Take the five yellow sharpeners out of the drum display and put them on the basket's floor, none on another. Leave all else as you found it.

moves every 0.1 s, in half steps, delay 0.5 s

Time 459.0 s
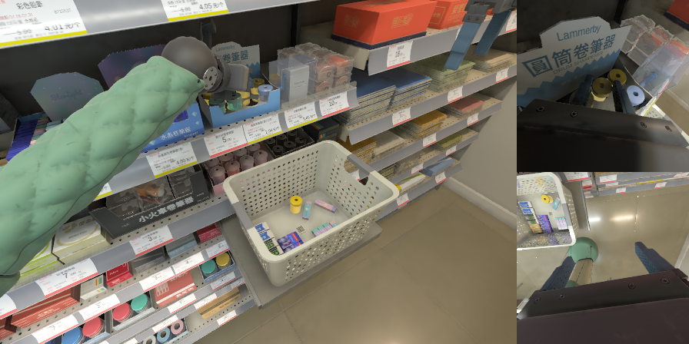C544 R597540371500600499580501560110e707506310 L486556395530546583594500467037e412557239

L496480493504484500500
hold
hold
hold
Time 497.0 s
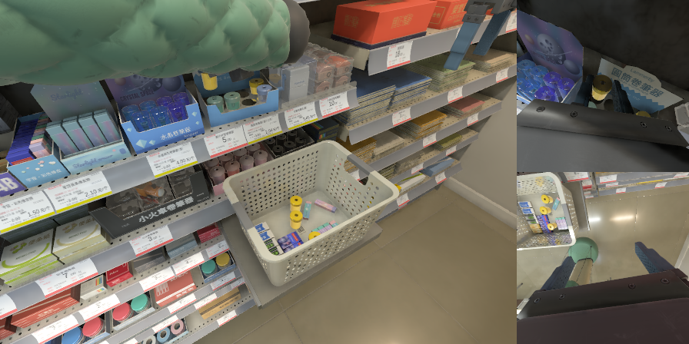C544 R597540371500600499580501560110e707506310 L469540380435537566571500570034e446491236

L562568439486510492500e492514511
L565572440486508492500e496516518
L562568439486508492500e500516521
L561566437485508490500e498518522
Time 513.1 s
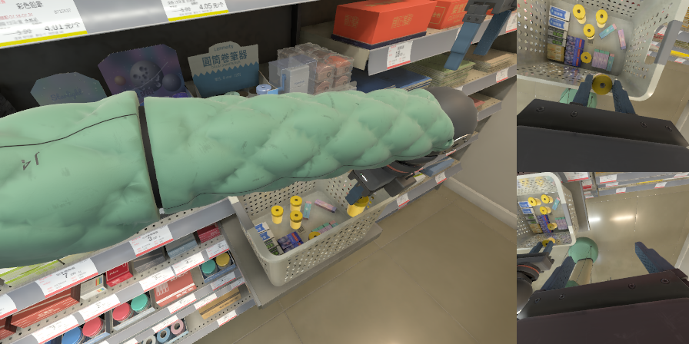C544 R597540371500600499580501560110e706506310 L547594332488597523589500547037e445520258

L476560572e521550534
L481560565e525546534
L483556561
L485540544
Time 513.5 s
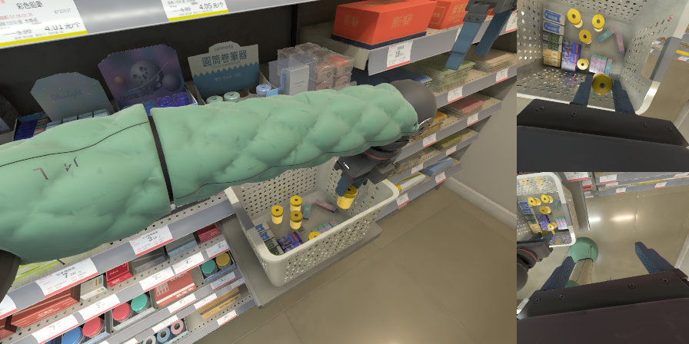C544 R597540371500600499580501560110e706506310 L543598342490598518589500547037e445527262

L489526526
L494510510
L498500501
hold
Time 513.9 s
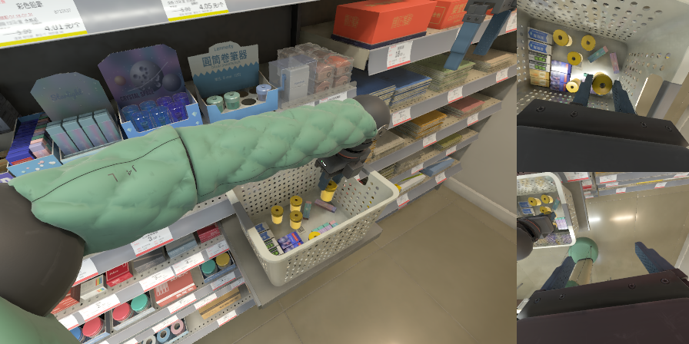C544 R597540371500600499580501560110e706506310 L538611358490598518588500547037e448536267

hold
hold
hold
L497498499
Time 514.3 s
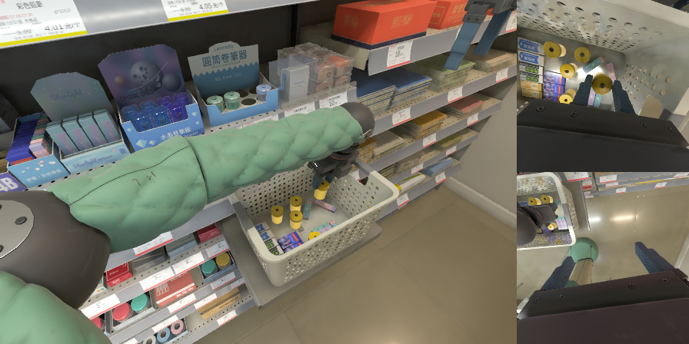C544 R597540371500600499580501560110e706506310 L536617364490598519589500547037e449541270

hold
hold
hold
L499520494504500498500
L500546491506500494500e494534506
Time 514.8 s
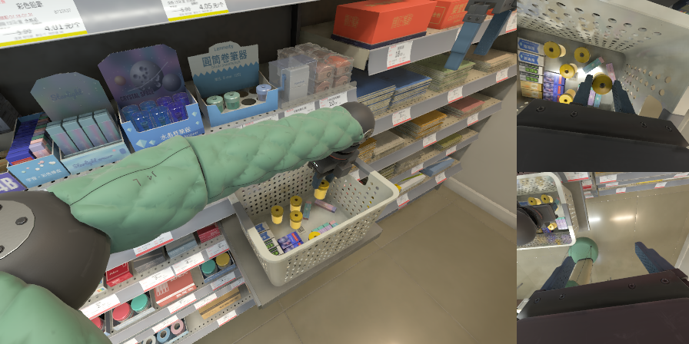C544 R597540371500600499580501560110e706506310 L537617364490598519589500547037e450541270

L501560493508500493500
L502558495508502493500
L503546496
L501532497504500498500
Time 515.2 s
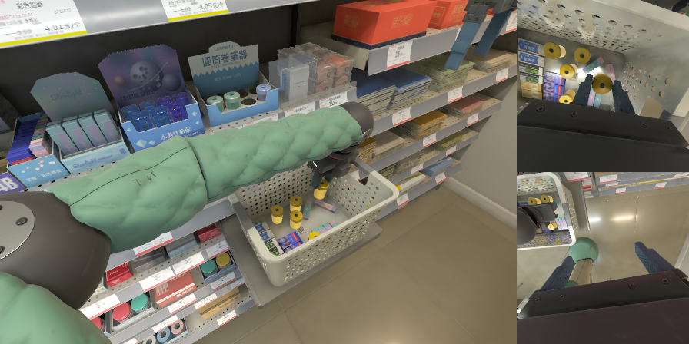C544 R597540371500600499580501560110e706506310 L536617364490598519588499547037e450541270

L500526496
L499520494
L500510496
hold
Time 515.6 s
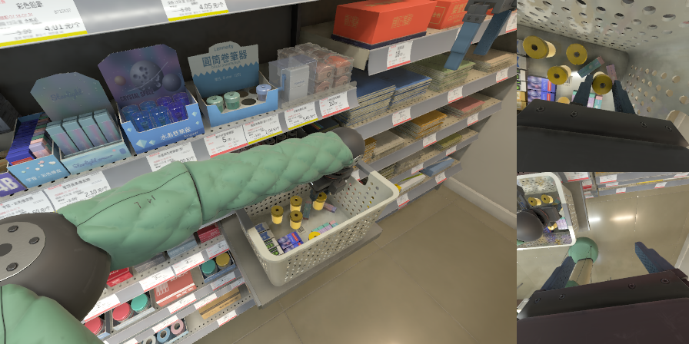C544 R596540371500600499580501560110e706506310 L536630363495597524589493546037e446548270

hold
hold
L499496498500500500514
L499496498500500500508
